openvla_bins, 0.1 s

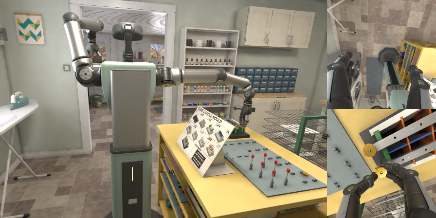R 615 114 1481, -4 96 27, 15 -26 95, 16, tips 0 -17 145, 23 13 146, 0 17 146, -23 77 145. L -544 -357 1513, -3 96 26, 97 -4 24, 126, tips 0 76 145, 23 -74 147, 0 -74 147, -23 -74 147. Base. Camera 1432, 3 -96 -26

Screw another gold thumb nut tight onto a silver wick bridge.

128 128 127 127 159 136 2 128 127 128 128 127 128 128 128 128 128 128 128 128 128 128 128 128 128 255 128 128 128 128 128 128 128 128 128 128 128 128 128 128 128
